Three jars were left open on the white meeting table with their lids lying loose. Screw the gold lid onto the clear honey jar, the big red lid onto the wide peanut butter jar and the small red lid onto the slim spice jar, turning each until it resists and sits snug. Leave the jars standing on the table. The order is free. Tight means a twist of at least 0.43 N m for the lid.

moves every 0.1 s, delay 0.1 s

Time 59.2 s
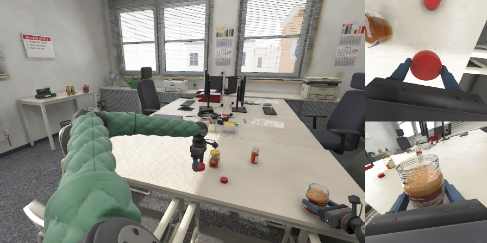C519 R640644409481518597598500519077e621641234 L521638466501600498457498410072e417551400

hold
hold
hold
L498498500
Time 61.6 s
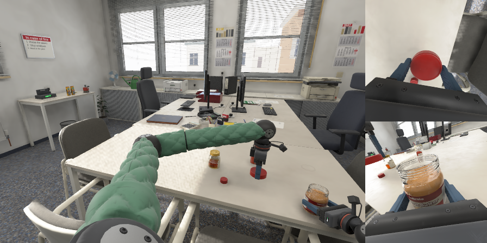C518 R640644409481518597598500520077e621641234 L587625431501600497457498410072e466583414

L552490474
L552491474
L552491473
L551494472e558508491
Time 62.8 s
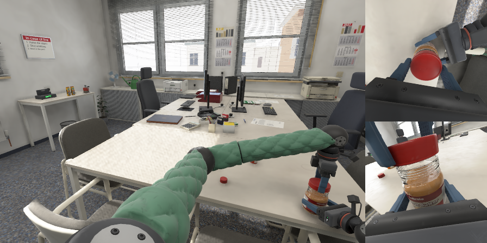C518 R639644409481518597598500519077e620641234 L639623406501600498457498410072e516593407

R500497498
L499497499
hold
hold
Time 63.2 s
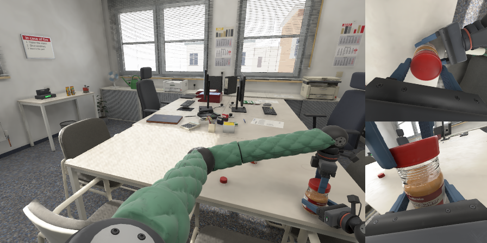C518 R639644409481518596598500520077e620641234 L639623406501600498457498410072e516593407

hold
hold
L499498499
L499500499
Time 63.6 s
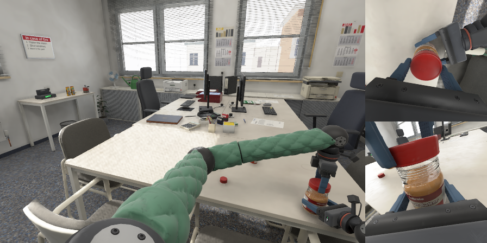C518 R639644409481518596598500520077e620641234 L639623406501600498457498410072e516593407

L499502499
L499504499
L499504499
L499503499
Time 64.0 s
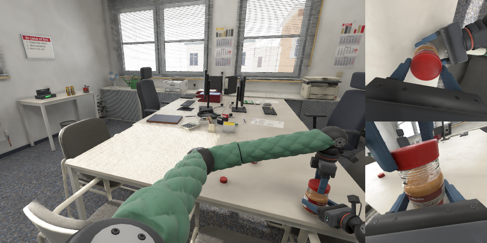C518 R639644409481518597598500520077e620641234 L639624406501600498457498410072e515593407

L499502499
L499501499
L499501498
L499501498
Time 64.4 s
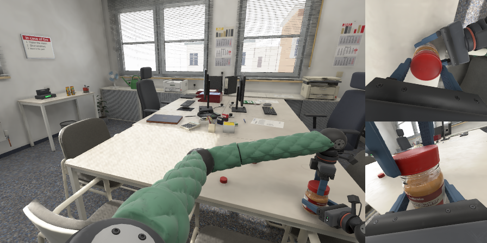C518 R639644409481518597598500520077e620641234 L639626406501600498457498410072e515594407

L499502499
L499502499
L499502499
L499501499
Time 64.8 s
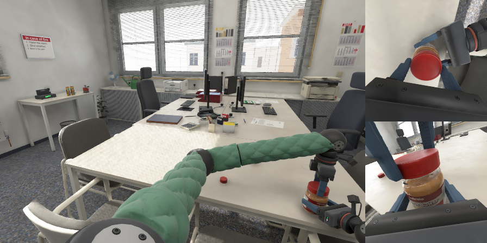C518 R639644409481518597598500520077e620641234 L639627406501600498457498410072e515595407

hold
hold
L499500499500505501500
L499500499500515501500
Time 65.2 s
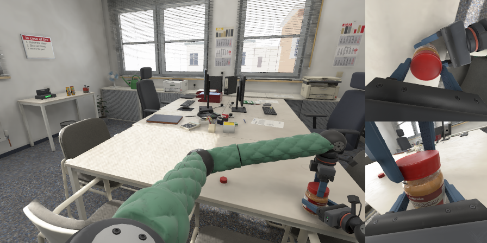C518 R639644409481518597598500520077e620641234 L639628406501600498457499410072e515595407

L499500499500525500500
L499501499500534500500
L499501499501538500500
L499500499501539500500
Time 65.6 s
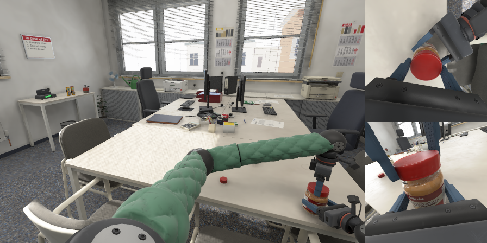C518 R639644409481518597598500519077e620641234 L639628406501600497431499427072e515594407

L499500499500539500500
L499500499500540501500
L499500499501540501500
L499500499501540500500
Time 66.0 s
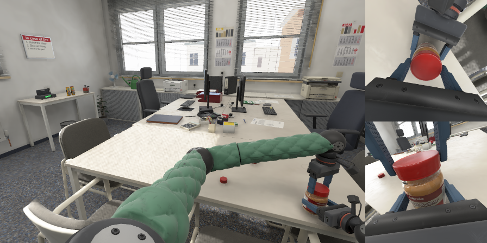C518 R639644409481518597598500519077e620641234 L639628406500600497406499467072e515593408

L499500499500539500500
L499500499500540500500
L499500499501540500500
L499500499501539500500
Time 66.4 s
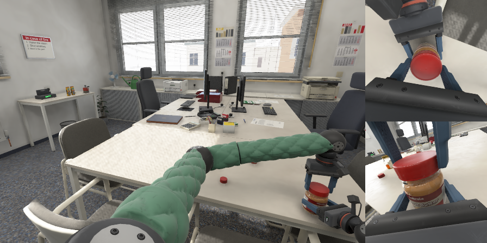C518 R639644409481518597598500519077e620641234 L639628407499600498404499529072e514592408

L499501499500539500500
L499500499500540500500
L499500499501540500500
L499501499501540500500
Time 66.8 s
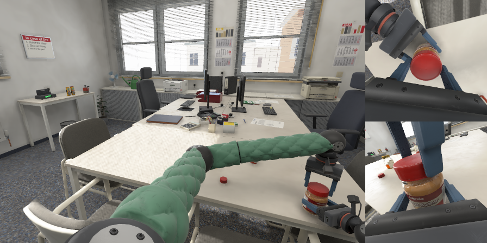C518 R639644409481518597598500519077e620641234 L640628407498600499429499570072e514591408

L499500499500539500500
L499500499500539500500
L499500499500540500500
L498500499500540500500
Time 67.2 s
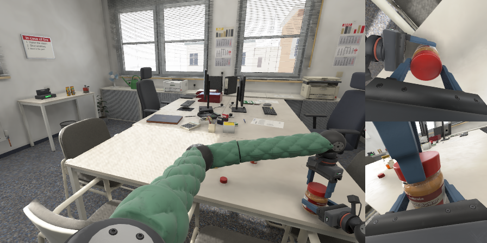C518 R639644409481518597598500519077e620641234 L640628407498600500476499597072e514590409

L498500499500540500500
L499500499500539500500
L499500499500540500500
L499500499500540500500
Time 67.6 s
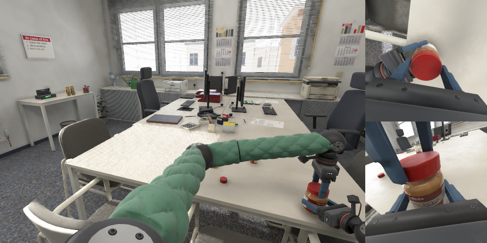C518 R639644409481518597598499519077e620641234 L641628407499600501531499595072e514589409

L498500499500540500500
L498500499500540500500
L499500499500539500500
L499501499500540501500
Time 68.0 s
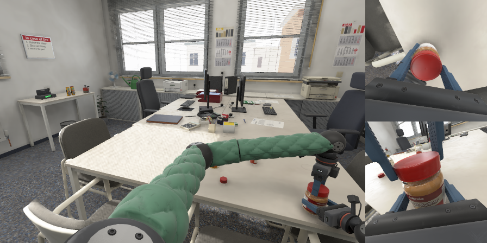C518 R639644409481518597598500519077e620641234 L641628406501600502580498559072e514588409

L499500499500539501500
L498500499500540500500
L498500499500540500500
L498500499500538500500
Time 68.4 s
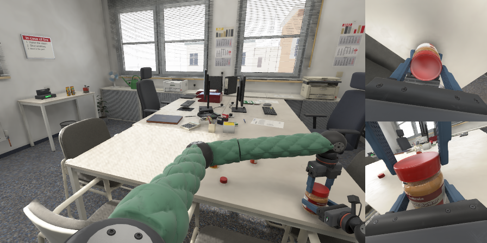C518 R639644409481518597598500519077e620641234 L641628406502600502600498507072e514587409

L499500499500534501500
L499500499500528501500
L499500499500522500500
L498501499500518500500
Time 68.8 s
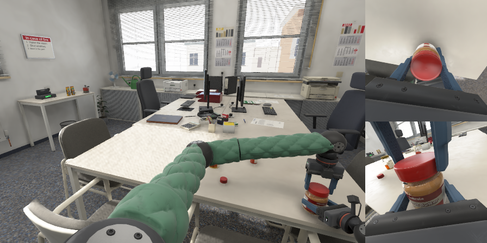C518 R639644409482518597598500518077e621641234 L640628405502600501593498464072e514587409

hold
R499498498 L498501499500507501500
hold
hold
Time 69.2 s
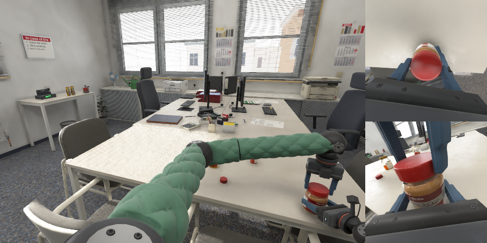C518 R639644409484518597599500516077e621641234 L640628405502600501588498453072e514587409

R499498499500500500500 L499498499500500500500
hold
hold
hold
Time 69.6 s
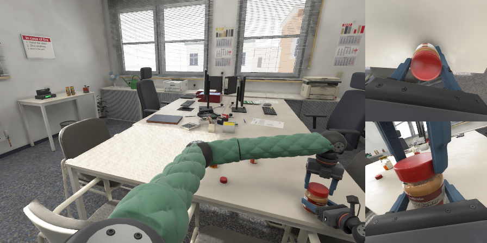C518 R639644409485518597599500516077e621641233 L640628405502600501589498454072e514587409

hold
R499498498500500500520
hold
hold
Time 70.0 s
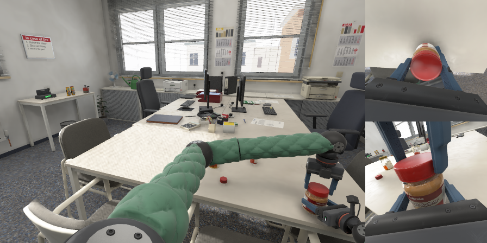C518 R639644409485517597599500516077e621641233 L640628405502600501589498453072e514587409

hold
R498497499500500500514 L499495499
L499485499
R499497499 L499471499
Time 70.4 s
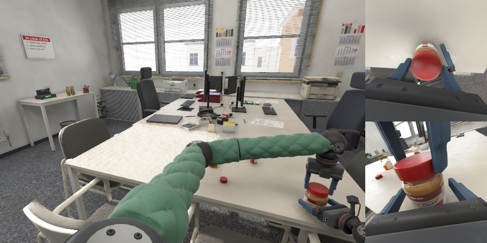C518 R639644409485518597599500516110e621641233 L640628405502600501588498453072e514587409

L498456502
L493452509
L483466525500497500500
L473484539500495500500
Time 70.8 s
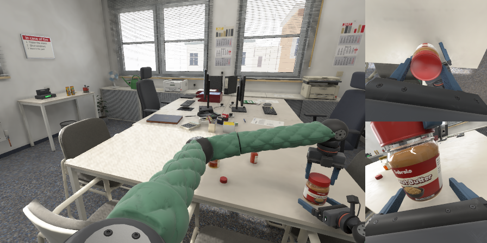C518 R639644409485518597599500516110e621641233 L639615407502600501588498453072e514582410

R499499499 L468495547500494500500e475496506
R499499499500499499500 L466495548500495500500
L467494545501495500500
L467494544501495500500
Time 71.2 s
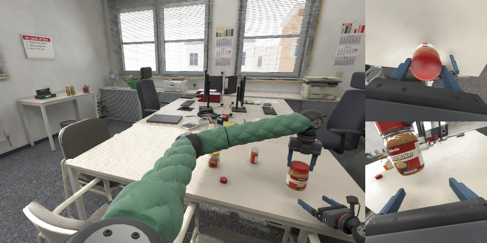C519 R639644409485518597599500516110e621641233 L629612422502600500591498459072e502579413

L467495544501495500500
R499498498 L467496543500495500500e483496503
L467497544500495500500
L468496544500495500500
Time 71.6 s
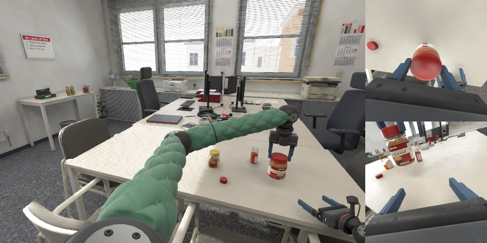C519 R639644409484518597599499517110e621641233 L614612443502600501594498466072e492577414

L468496545500495500500
L467496547501495500500
L468497546501495500500
L468497547501495500500e499497500
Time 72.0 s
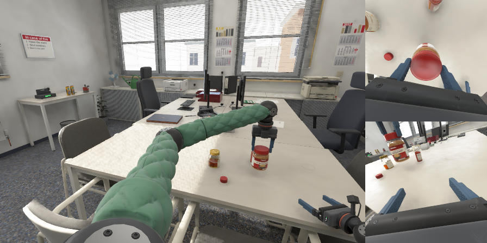C519 R639644409484518597599499517110e621641233 L602611460502600501596498472072e484575415

L468497547500495500500
L467495547500495500500
L467495544500495500500
L467494541501495500500
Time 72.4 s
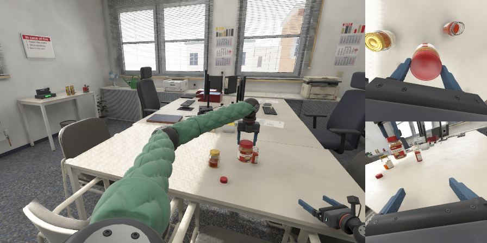C519 R639644408484518597599499517110e621641232 L588612483502600501598498480072e481574415

L465494541501494500500
L463494540501494500500e511496500
L460494539500495500500
R499497499 L458494537501495500500
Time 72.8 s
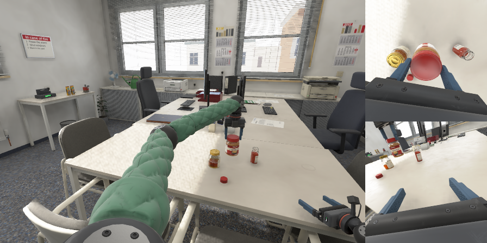C519 R639644408484518597599499517110e621641232 L574612500502600501599498488072e480572415

L454495533501495500500
L452495531501495500500
L452495528500495500500
L455498525500495500500
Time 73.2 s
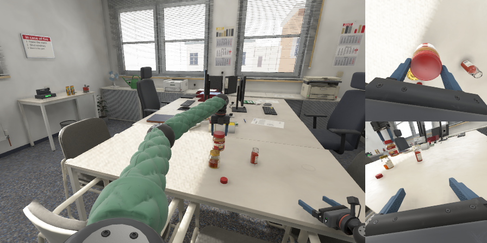C519 R639645408484518597599499517110e621641232 L555612515502600502600498495072e477571415

L459507523500496500500
L467517519501497500500
L482528510
L493531502e519511501
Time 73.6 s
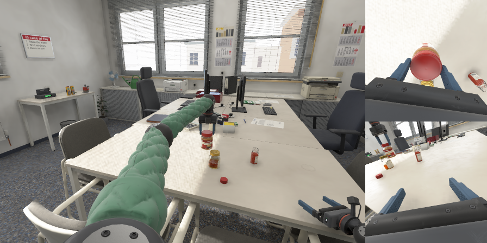C519 R639645408484518597599499517110e621641232 L539616525502600501600498500072e475571415

L499527498
R500497498 L499515498
L500507498
L499503498500499500524
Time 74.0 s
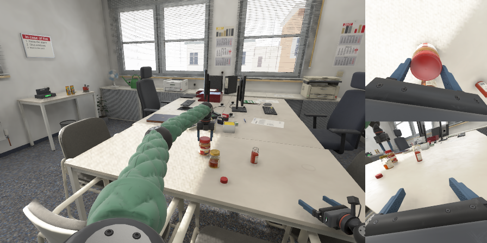C519 R639644408484518597599499517110e621641232 L538628527502600502600498501072e475574415

hold
L499499498500500500500
L500499498
R499498499
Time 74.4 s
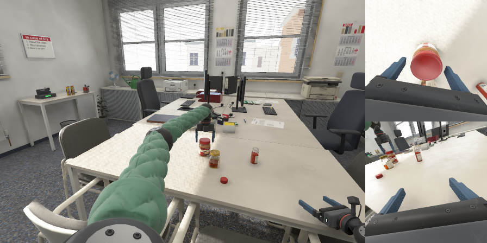C519 R640644409484518597599499517110e622641233 L538629527502600502600498501096e476575415

R499498499
hold
hold
L499490497500489500500
